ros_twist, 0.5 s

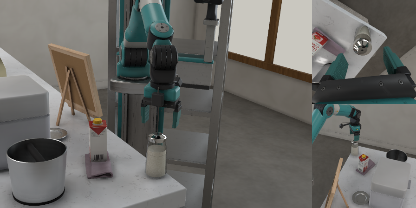R 718 112 1098, 0 0 -100, 11 99 0, 83. Camera 1817 310 1524, -93 -18 -32, -21 98 5

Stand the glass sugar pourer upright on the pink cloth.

twist: {linear: {x: 0.002, y: -0.004, z: -0.085}, angular: {x: 0.00, y: 0.00, z: 0.00}}
gripper: {position: 0.083}
